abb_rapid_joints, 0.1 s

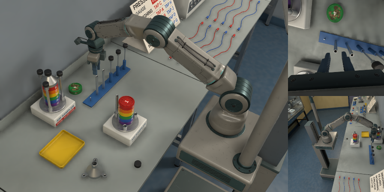R joints -12 56 -18 67 17 60 -26, 708 31 175, -1 0 -100, 33 -94 0, 29. Torso joints 614. Base. Camera -51 996 1249, 32 -63 -71, -85 -52 8
MoveAbsJ [-12.0,56.3,-17.7,66.6,17.1,60.2,-26.4], vmax, fine, tool0;
g_MoveTo 29.4;
Set_torso [613.5];
Set_base [0.0,0.0,0.0];

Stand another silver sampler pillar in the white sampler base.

MoveAbsJ [-11.9,57.2,-17.4,67.2,17.3,58.5,-26.5], vmax, fine, tool0;
Set_base [0.0,0.1,0.0];
